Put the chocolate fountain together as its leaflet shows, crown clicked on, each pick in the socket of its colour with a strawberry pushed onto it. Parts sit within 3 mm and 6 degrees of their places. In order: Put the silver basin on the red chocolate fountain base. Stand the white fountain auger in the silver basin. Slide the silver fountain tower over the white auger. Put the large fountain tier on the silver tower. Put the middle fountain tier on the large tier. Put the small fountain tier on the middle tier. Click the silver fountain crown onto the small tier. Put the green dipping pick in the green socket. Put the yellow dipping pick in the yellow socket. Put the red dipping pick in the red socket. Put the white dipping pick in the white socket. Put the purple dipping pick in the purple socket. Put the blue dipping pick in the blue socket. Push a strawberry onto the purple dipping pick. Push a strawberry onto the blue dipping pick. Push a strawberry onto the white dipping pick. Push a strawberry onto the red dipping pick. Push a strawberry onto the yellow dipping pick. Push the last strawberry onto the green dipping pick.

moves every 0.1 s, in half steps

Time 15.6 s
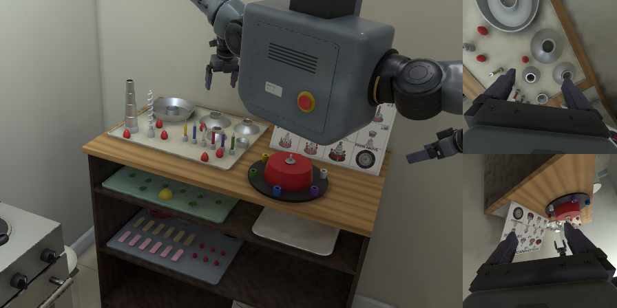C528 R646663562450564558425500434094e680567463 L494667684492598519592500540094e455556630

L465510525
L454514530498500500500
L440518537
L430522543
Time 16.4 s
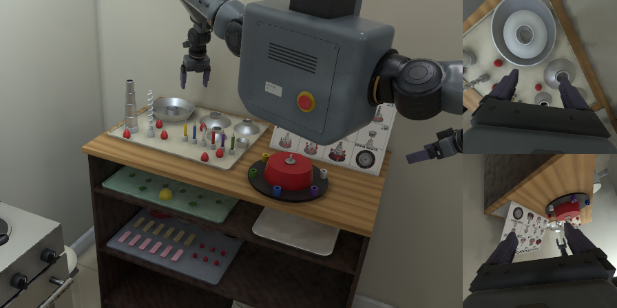C528 R646663562450564558425500434094e680567463 L466676701493598517592500539083e454561631

L429530547
L435540548500500500500
L442550544
L448558537
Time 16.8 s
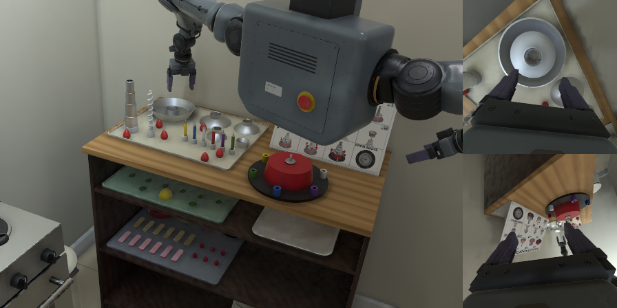C528 R646663562450564558425500434094e680567463 L453683710493598516592500539083e455574635

L459560525
L471558516
L483546510
L490532508
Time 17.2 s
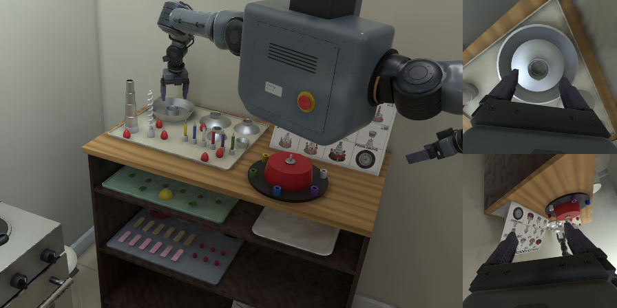C528 R646663562450564558425500434094e680567463 L446696714493598516592500539083e455594636

L496514507
L500504502
hold
hold
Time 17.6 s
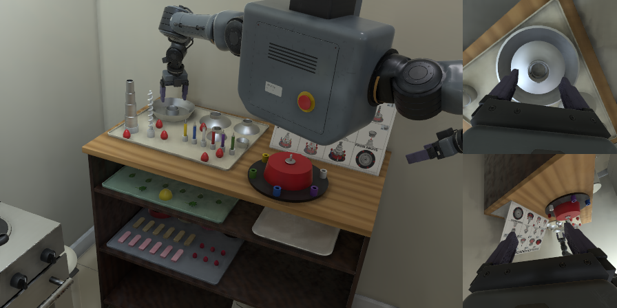C528 R646663562450564558425500434094e680567463 L446697715493598517592500539083e456597636

L500506500
L500514502
L500520502
L499526504
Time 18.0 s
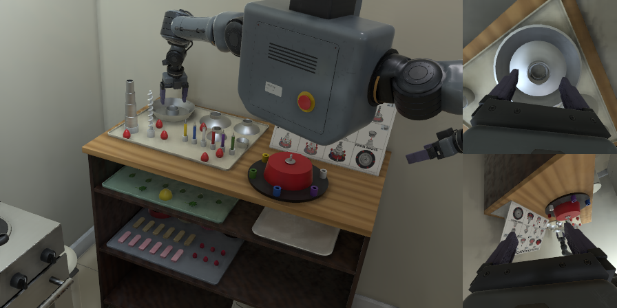C528 R646663562450564558425500434094e680567463 L446701715493598516592500539083e457600637

L497534503498500500500
L498540501
L498538501
L496530501
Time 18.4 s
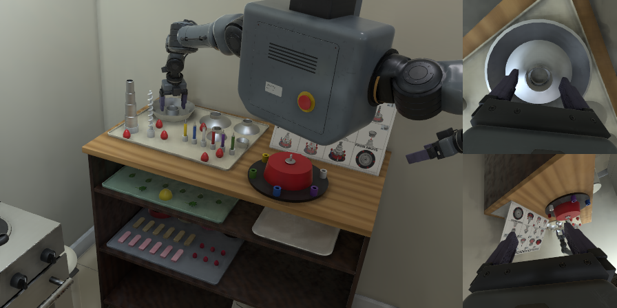C528 R646663562450564558425500434094e680567463 L445709715494599515592500539083e463609639

L498522501
L500516502
hold
L500502500
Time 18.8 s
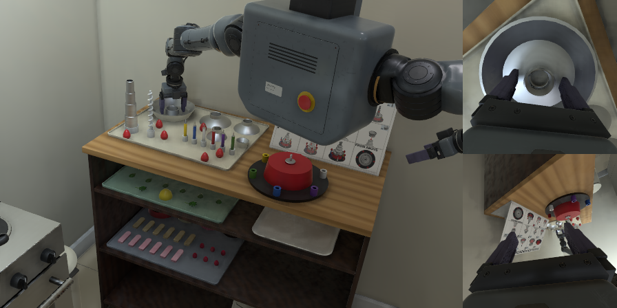C528 R646663562450564558425500434094e680567463 L445711716493599516592500539083e466612640

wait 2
L500500500500500500460
L500500500500500500460
L500500500500500500460
hold
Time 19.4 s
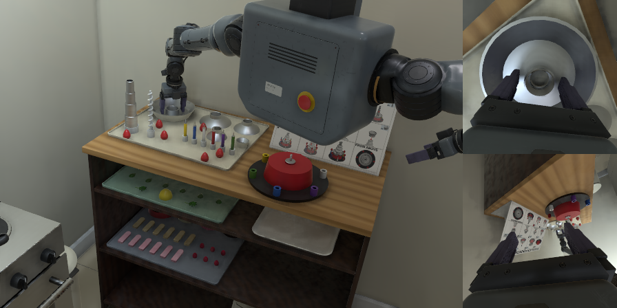C528 R646663562450564558425500434094e680567463 L445711715493599516592500539072e466612640

L500500500500500500460
L500500500500500500460
L500500500500500500490
L500500500500500500490
L500500500500500500490
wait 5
R500496500 L500496500
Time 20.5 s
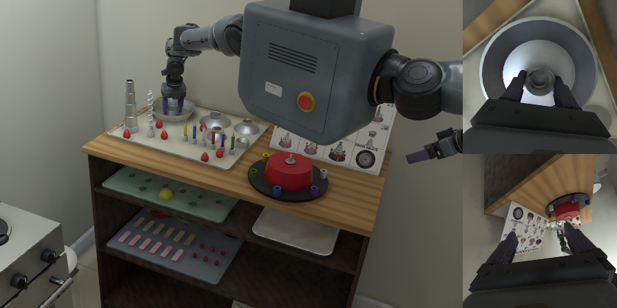C528 R646663562450564558425500434094e680567463 L445711715493599516592500539056e466612640

R500484500e500484500 L500484500e498486500
R500468500e500468502 L500466502e498468500
R500456502e499458498 L499452504e492454498
R500456502e499462496 L500450502e489454495
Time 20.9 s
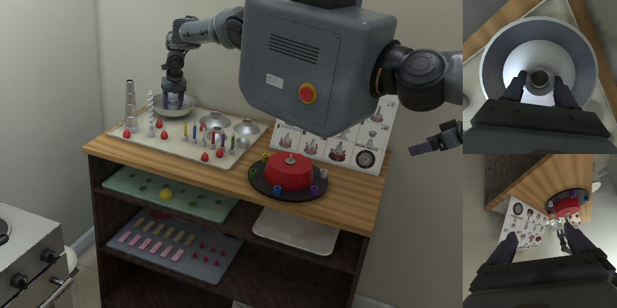C528 R646655562450564558425501434094e680561463 L445704716493599516592500539056e465606639

R500460500e499464496 L498454500e493456496
R500462500e500462500 L498460500e498460500
R500464500e501462502 L501462502e502464500
R500462502e501462502 L502460500e500462500
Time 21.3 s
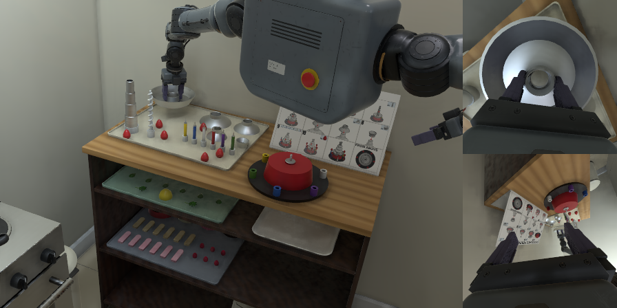C528 R646647562450564558425500434094e679553462 L445695715493599516592500539056e464597639

R500460502e500460500 L500458500e498458500
R500466500e501462502 L498462501e502462500
R498478500e504470507 L500476502e511474505
hold
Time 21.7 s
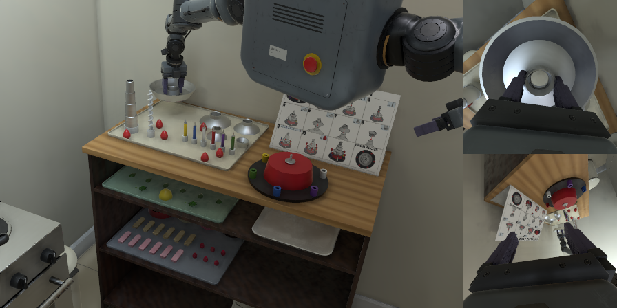C528 R646640562450564558425500434094e680545463 L445689715493599516592500539056e465589639

R500500500
hold
hold
hold
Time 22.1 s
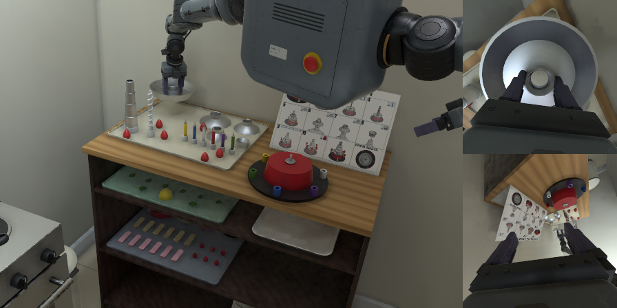C528 R646641562450564558425500434094e680545463 L445689715493599516592500539056e465589639

L507494496500502500500
L518492486500504500500
L528488476500508500500
L541486469502510500500
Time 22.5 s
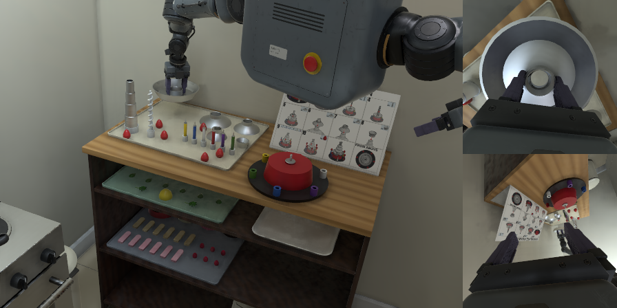C528 R646641562450564558425500434094e680545463 L449687712494598516594500535056e459584636

L553482461502514500500
L560480455500516500500
L564478450499516498500
L561480445499516498500e514410512
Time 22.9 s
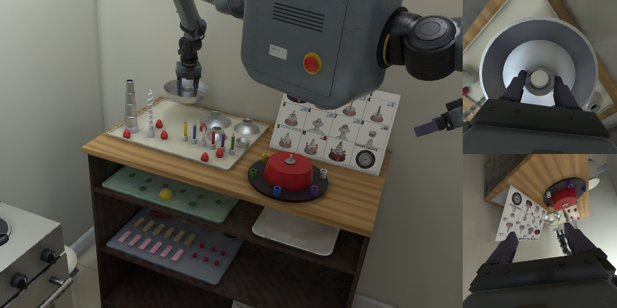C528 R646641562450564558425500434094e680545463 L463683701496598517597500524056e455564637

L559480444498516500500e511436507
L560480447498516500500e510446502
L564482448500516500500e512456503
L564486448500516500500e510466502
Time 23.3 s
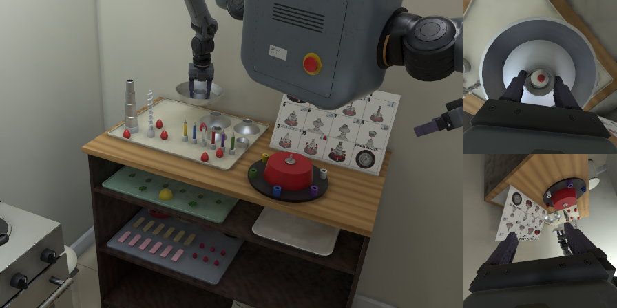C528 R646641562450564558425500434094e680545463 L476680689498598518599500512056e457551637

L563488452500518500500
L564488458500518500500
L566490456498518500500
L568490457498518500500
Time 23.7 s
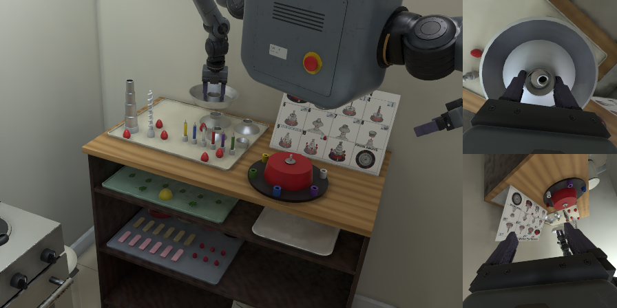C528 R646641562450564558425500434094e680545463 L489678680500598517600501500056e458548638

L568492457500518498500
L568494457500518498500
L567496454500518500500
L568496457500518500500
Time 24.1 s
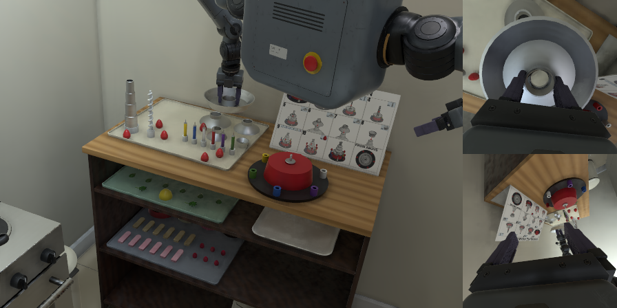C528 R646641562450564558425500434094e680545463 L506677669503598517599500484056e458551638

L570498457500518500500
L570500457500518500500
L570502455500518500500
L571502453500516500500
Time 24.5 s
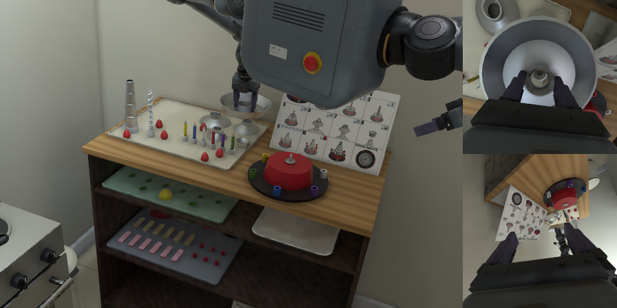C528 R646641562450564558425500434094e680545463 L521677659505598517596501471056e455568636

L571502451498518500500
L571500453498518500500
L569498455500518500500
L568498457500518500500e544570506
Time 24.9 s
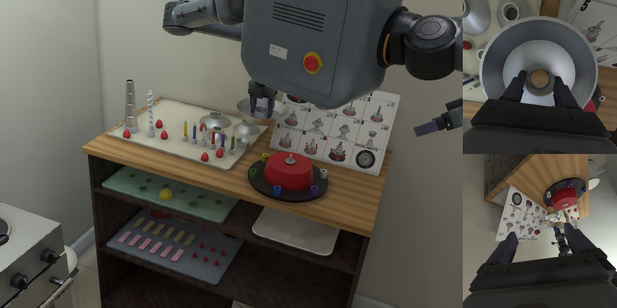C528 R646641562450564558425500434094e680545463 L536677649507598516591500458056e459592633

L570498457500518500500e553552517
L571496460500518500500e562542523
L572498458500518500500e565532528
L570500459500518500500e570516533
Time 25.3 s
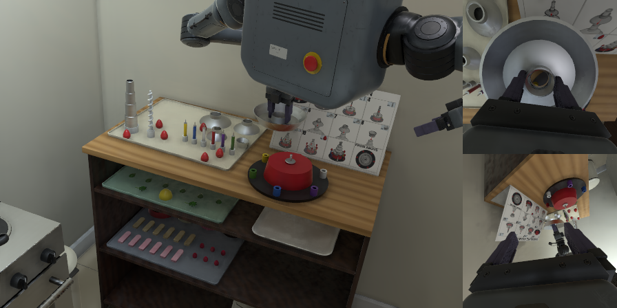C528 R646641562450564558425500434094e680545463 L552677639509598515584500445056e472602637

L571500460500518500500e575504539
L572500458498518500500e581496540
L572498456498518500500e586492537
L569496455500518500500e587490531
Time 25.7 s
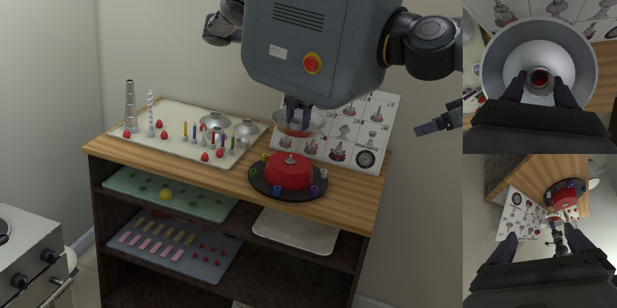C528 R646641562450564558425500434094e680545463 L568677630511599513575500434056e490602646

L558496463500516500500e577492523
L548498471500514500500e563496513
L537498476500510500500e548496507
L527496482500506498500e534496504
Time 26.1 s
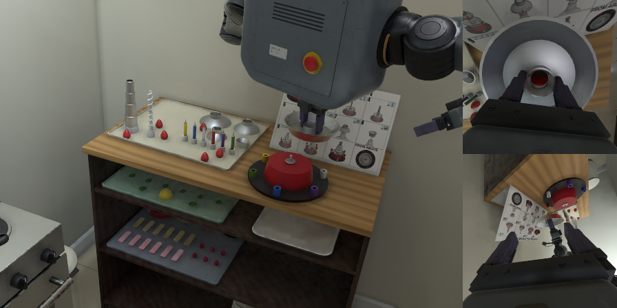C528 R646641562450564558425500434094e680545463 L577677623512598512569500428056e505601649

L514496491500504500500e516498504
Le506500501
hold
hold
B499500501
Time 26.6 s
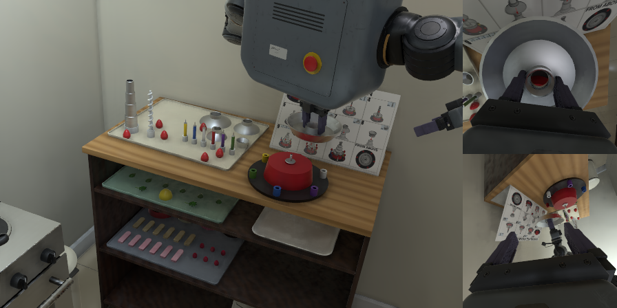C528 R646641562450564558425500434094e680545463 L579677623512599512568500427056e507601649

B491497507
B477493518
B463488529
B454485535
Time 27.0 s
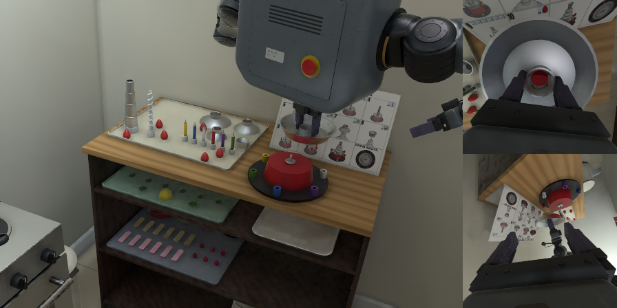C528 R640641559447564555428500430094e679545461 L570677616512599513572500430056e497601638

L499500498 B454485536
B461488531
B473492522
B488496509
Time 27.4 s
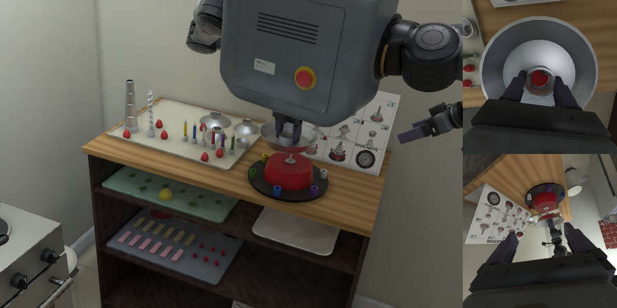C528 R628641550442564550435500424094e676545457 L553677600510599514578500437056e479601617

hold
hold
hold
hold
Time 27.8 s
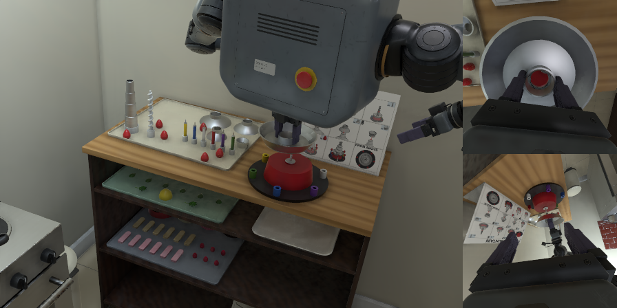C528 R628641550442564550435500424094e676545457 L553677601510599514578500437056e479601616

hold
hold
L504502501
L508508500e509496504
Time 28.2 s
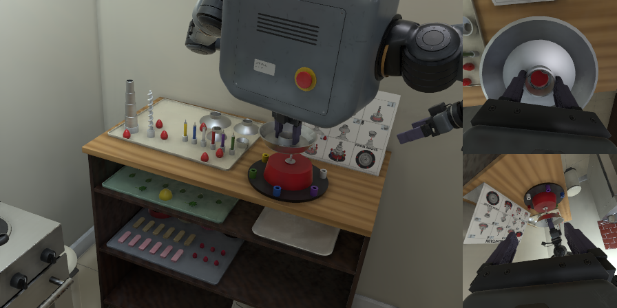C528 R628641550442564550435500424094e676545457 L553678601510599514578500437056e479601616

L511514498e513494505
L514518501e515496506
L518524502e519496505
L520528501e523494506
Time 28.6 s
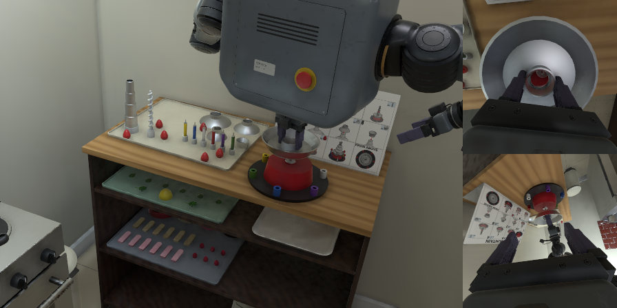C528 R628641550442564550435500424094e676545457 L556682601510599514578501437056e482600617

L519530498e525492508
L515530497e521494505
L506526501e510498500
L501522502e500504498
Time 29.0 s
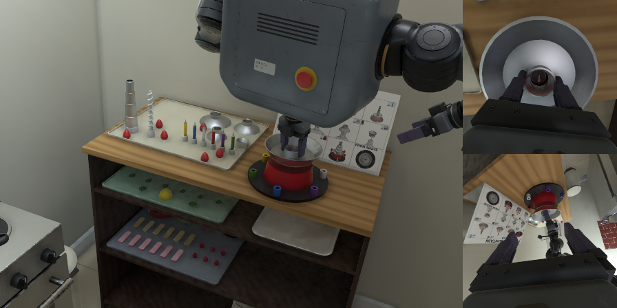C528 R628641550442564550435500424094e676545457 L559689600510599514578501437056e487599618

L500518500
L500512498
hold
hold
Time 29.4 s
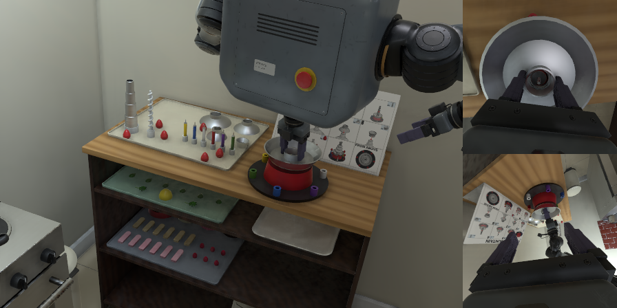C528 R628641550442564550435500424094e676545457 L559692600510599514578501437056e487601617

L500498500
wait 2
L498500500
L497502497
L497502497
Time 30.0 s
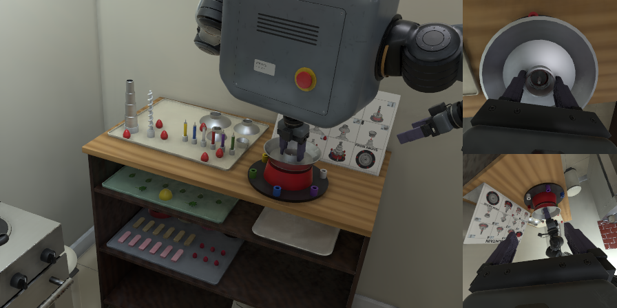C528 R628641550442564550435500424094e676545457 L559693600510599514578500437056e487601617

L497502497
hold
hold
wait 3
L501498502
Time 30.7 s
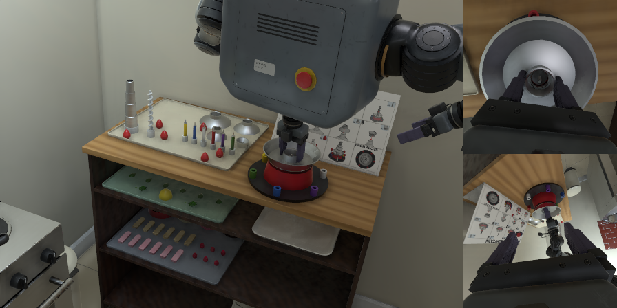C528 R628641550442564550435500424094e676545457 L559693600510599514578500437056e486601617

hold
hold
hold
L499500498
hold
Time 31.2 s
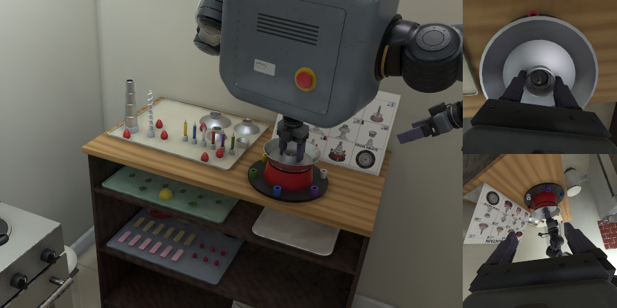C528 R628641550442564550435500424094e676545457 L559693600510599514578500437056e486601617

L497504497
L498506500
L500506500
L500506500
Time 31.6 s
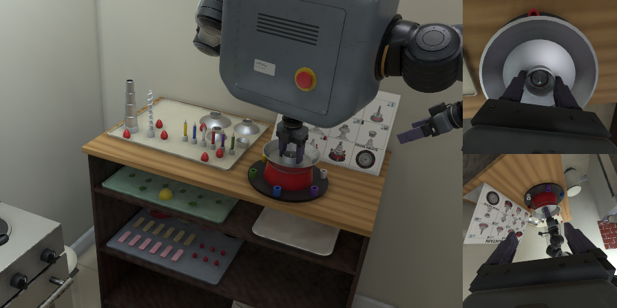C528 R628641550442564550435500424094e676545457 L558695600511598514578500437056e486602617

L500504500
L500504500
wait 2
L500504500500500500515
hold
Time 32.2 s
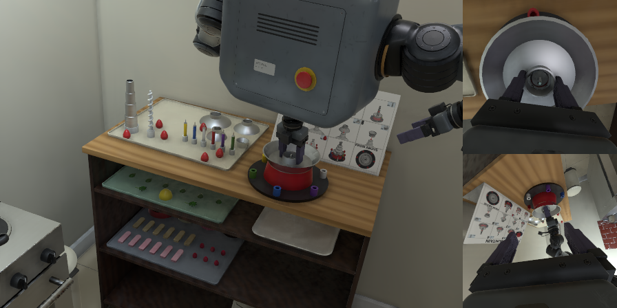C528 R628641550442564550435500424094e676545457 L559695600511598514578500437056e486602617

hold
hold
hold
hold
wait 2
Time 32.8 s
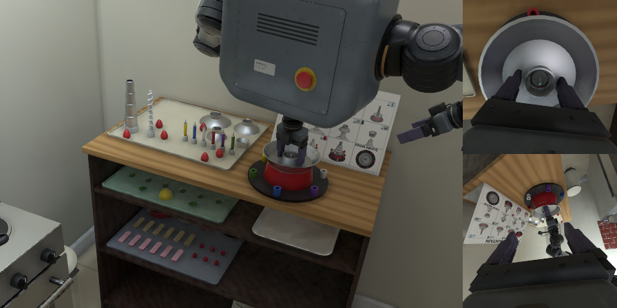C528 R628641550442564550435500424094e676545457 L559696600511599514578500437071e486602617

L498486500
L498472500
L500456502
L498442501
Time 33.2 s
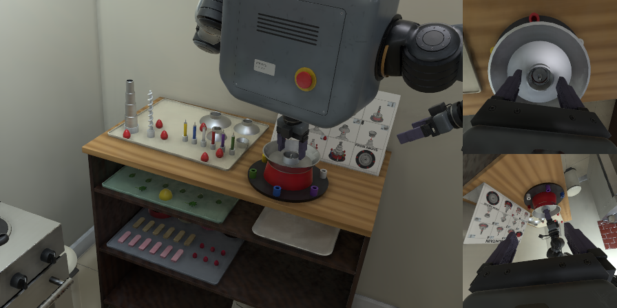C528 R628641550442564550435500424094e676545457 L558688600511598514578500437071e485600618

L490426506500498502500e504442526
L476418513500494502500e498412533
L457428525500490502500e469416525
L437448532498486501500e437442507
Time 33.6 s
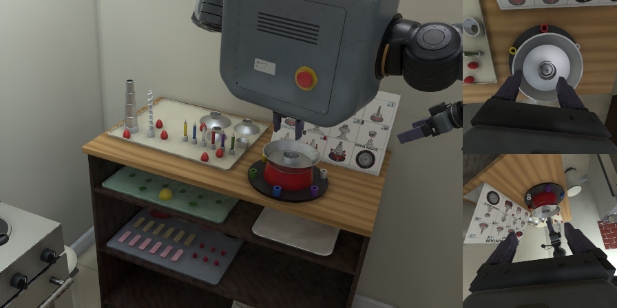C528 R628641550442564550435501424094e676545457 L551672603510599514581500441071e483585623

L423468539498482501500e416462492
L420476542498480501500
L419480544498480501500
L419480544498480501500
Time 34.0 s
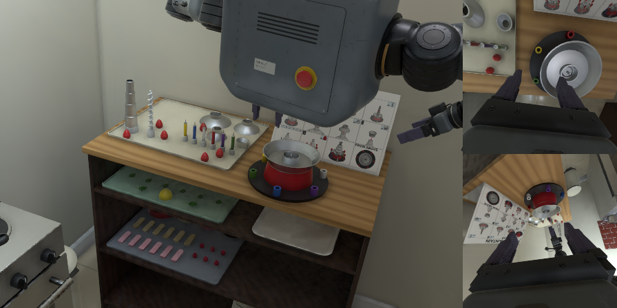C528 R628641550442564550435500424094e676545457 L534667613507599514589500454071e463577620

L417478544498480500500
L417476546500480500500
L419478546500480502500
L420478549498482501500
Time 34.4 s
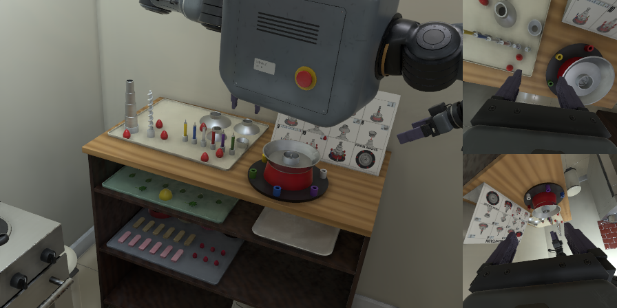C528 R628641550442564550435500424094e676545457 L516662623505599513595500468071e445571611

L420480549498482501500
L421482547500480502500
L419482544500480500500
L416484541498480500500
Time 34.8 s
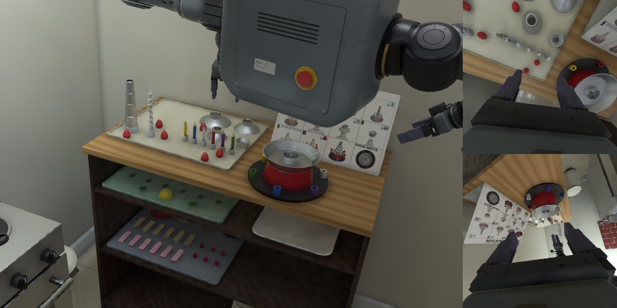C528 R628641550442564550435500424094e676545457 L498657633502599513599500483071e433566601

L412488538498480501500
L413492537498478501500
L411494536500478500500e469492459
L413496537500478500500e474494463
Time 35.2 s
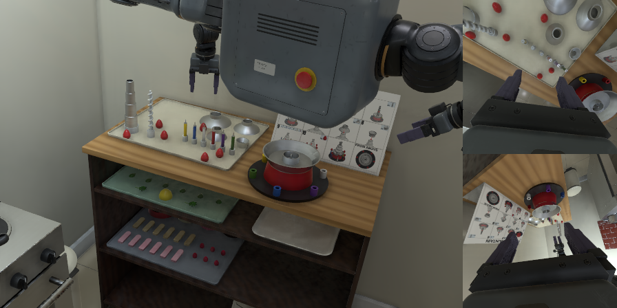C528 R628641550442564550435500424094e676545457 L478656641500599512600500499071e425563591

L415500537498478500500e479496474
L417502537498480500500e486496480
L413504537500478500500
L411506534500478502500
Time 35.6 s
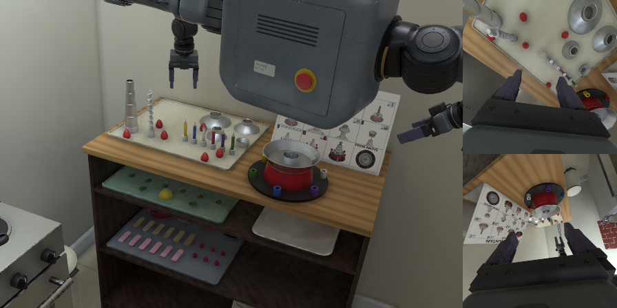C528 R628641550442564550435500424094e676545456 L462656648499599510599499514071e422562586

L410502534500478502500
L410498534500478500500
L408502531498478500500
L412508530498480500500
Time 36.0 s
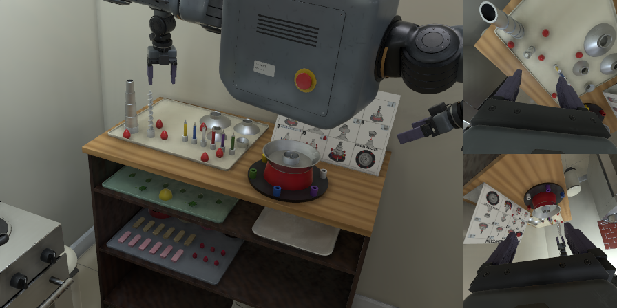C528 R628641550442564550435500424094e676545457 L439657657497600508595500532071e421561585

L432514527500484500500
L452520519500488502500
L477528511500494502500
L493530504
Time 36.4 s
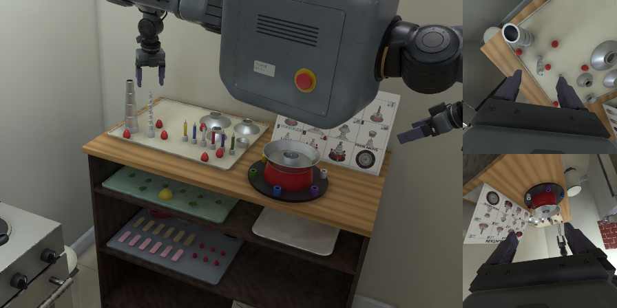C528 R628641550442564550435500424094e676545457 L430661660497600508592500539071e423563588

L500520500
hold
hold
hold
L502504500500500500467
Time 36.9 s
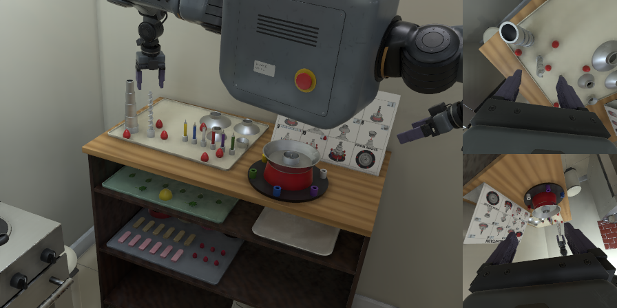C528 R628641550442564550435500424094e676545457 L430664660496600508592500539071e423563589

L501512502
L501520504
L501526506
L501534504
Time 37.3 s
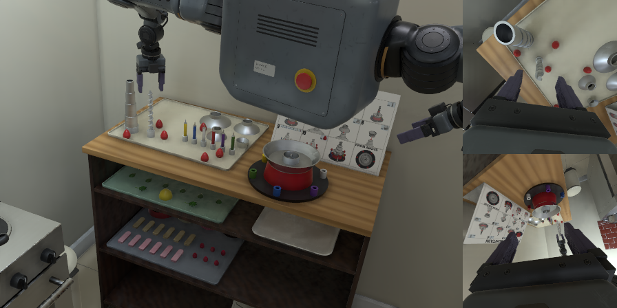C528 R628641550442564550435500424094e676545457 L431667661496600508592500539067e425564591

L501540502
L500542500502498500500
L500542498
L500536500
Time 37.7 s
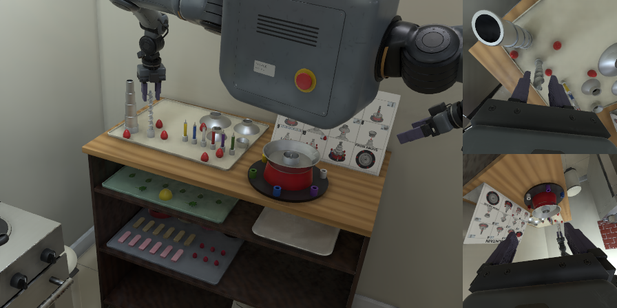C528 R628641550442564550435500424094e676545457 L431676661496600508592500539038e427566594

L501528502
L500520502
L500514502
hold
